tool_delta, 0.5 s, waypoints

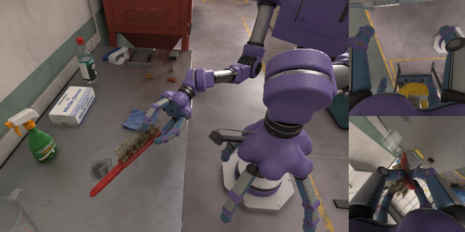R -70 534 499, -59 30 -75, 78 -1 -62, 30, tips 0 -19 178, 17 -1 178, 0 30 182, -58 -1 180. L 199 450 263, 7 100 -5, -58 8 81, 195, tips 0 110 179, 110 0 179, 0 -110 179, -110 0 179. Camera 702, 1 67 74, 100 -1 0

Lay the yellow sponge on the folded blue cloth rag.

R470522571483507498485t501514493i483497490m493476488r521502495 L500500500
